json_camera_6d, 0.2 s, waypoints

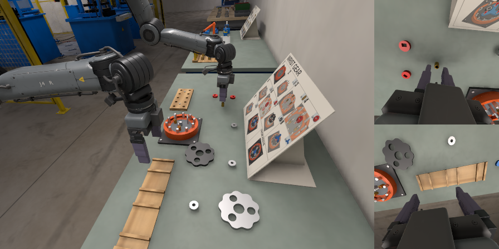R -101 57 525, 7 80 59, -18 60 -78, 94. L 176 -134 924, 8 80 59, -30 59 -75, 29. Base. Camera 506, -7 -80 -59
{"right": {"position": [-0.101, 0.057, 0.525], "rotation": [0.981, 0.052, -0.189, -0.182, 0.595, -0.783], "gripper": 0.094}, "left": {"position": [0.176, -0.134, 0.924], "rotation": [0.951, 0.121, -0.285, -0.300, 0.585, -0.754], "gripper": 0.029}, "base": [0.000, 0.000, 0.000]}

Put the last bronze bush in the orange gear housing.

{"right": {"position": [-0.101, 0.057, 0.525], "rotation": [0.981, 0.052, -0.189, -0.182, 0.595, -0.783], "gripper": 0.094}, "left": {"position": [0.177, -0.128, 0.929], "rotation": [0.951, 0.121, -0.285, -0.300, 0.585, -0.753], "gripper": 0.029}, "base": [0.000, 0.000, 0.000]}
